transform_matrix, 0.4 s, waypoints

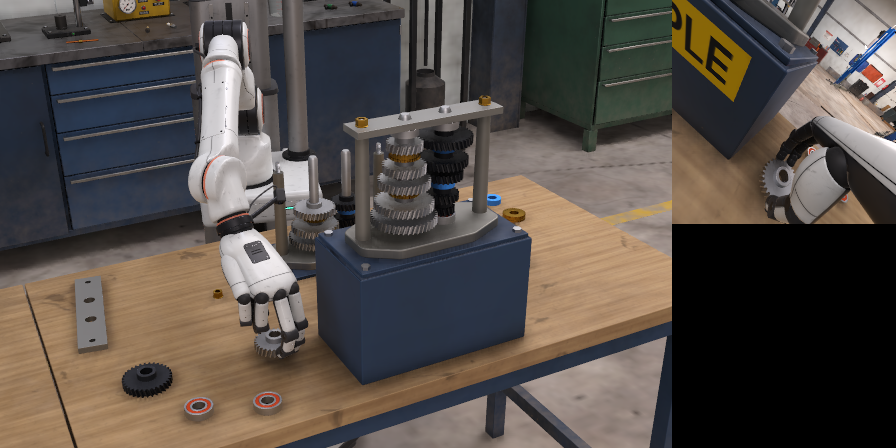R 834 9 840, 0 0 -100, 91 42 0, 59, tips 21 24 177, 34 104 178, 9 105 178, -14 59 81, -31 59 73. Base. Camera 2159 -73 1676, -90 13 -43, 16 99 -2
matrix: -0.421 0.907 0.003 0.834 0.907 0.421 0.003 0.009 0.001 0.004 -1.000 0.840; gripper: 0.059; thumb: 0.021 0.024 0.177; index: 0.034 0.104 0.178; middle: 0.009 0.105 0.178; ring: -0.014 0.059 0.081; little: -0.031 0.059 0.073
base: 0.000 0.000 0.000

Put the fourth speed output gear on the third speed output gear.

matrix: -0.417 0.909 0.000 0.824 0.909 0.417 0.002 0.011 0.002 0.001 -1.000 0.910; gripper: 0.045; thumb: 0.023 0.054 0.171; index: 0.032 0.088 0.175; middle: 0.009 0.090 0.174; ring: -0.014 0.061 0.079; little: -0.030 0.060 0.072
